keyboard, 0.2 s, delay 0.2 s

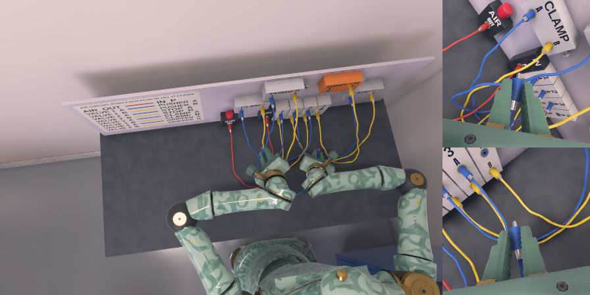R 365 1152 243, 28 72 63, 92 -1 -39, 13. L 149 1037 222, -9 65 75, 65 -53 54, 12. Base. Camera 1305, 0 97 23, 100 0 0

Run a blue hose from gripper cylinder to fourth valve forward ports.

R> d4 f1 w27 q6 x13 L> d41 r15 w26 i3 e5 l3 x12
